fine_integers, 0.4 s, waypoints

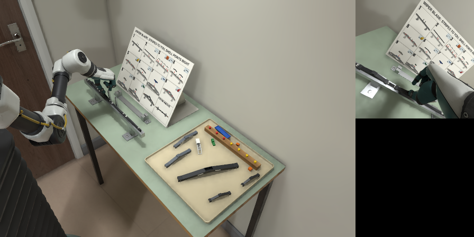R 538 -359 112, 0 1 -100, 53 -85 0, 6, tips 14 32 124, 15 62 126, 6 43 74, -10 40 66, -21 39 59. Base. Camera -538 -566 916, 73 -7 -68, -10 -99 0
53777,-35902,11234,-30141,-8701,-80,565,1436,3208,12411,1550,6213,12571,634,4333,7406,-993,4030,6607,-2098,3872,5936,0,0,0

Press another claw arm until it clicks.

53727,-35960,10942,-30148,-8682,31,630,1513,3185,12435,1537,6199,12568,602,4368,7386,-1000,4018,6608,-2061,3880,5940,-6,4,5
